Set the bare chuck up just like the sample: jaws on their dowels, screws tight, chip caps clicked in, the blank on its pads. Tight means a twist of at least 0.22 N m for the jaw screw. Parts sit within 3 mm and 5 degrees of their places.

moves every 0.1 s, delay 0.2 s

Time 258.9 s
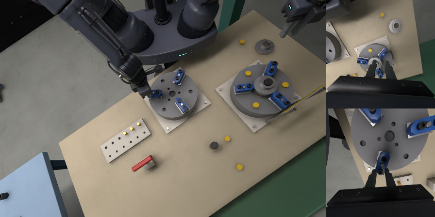C571 R454661318500600500561500421024e422535338 L583621345499600500599501514024e552526406

R499500501500439499500e480509491
R500499501500438499500
R500499501500437500500
R500499501499438500500
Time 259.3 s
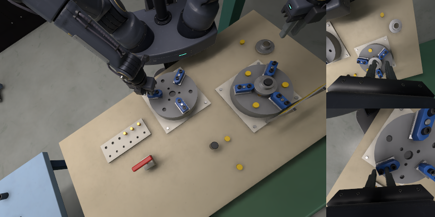C571 R454662318500600500600500498024e414538335 L583621345499600500599501514024e552526406

R499500501499439500500
R499500501500438500500
R499500501500438500500e483511491
R500499501500438499500
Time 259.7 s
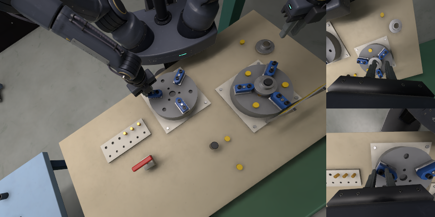C571 R454661318500600500564501577024e409541332 L583621345499600500599501514024e552526406

R499499501500438499500
R500499500500438500500
R499500501500439500500
R500500501500438499500
